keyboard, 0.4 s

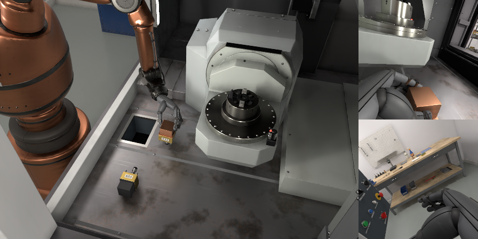R -790 436 609, 69 29 -66, -72 18 -67, 81, tips 13 -10 103, 18 89 104, 3 90 105, -11 90 102. L -46 789 777, -21 48 -85, -97 0 23, 39, tips 7 -21 103, 17 -72 107, 2 -71 106, -10 -72 102. Camera 917, 0 70 71, 100 0 0

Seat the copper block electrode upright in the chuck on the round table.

L> r4 x15 thumb 2 -1 0 index -1 1 -1 middle 0 2 0
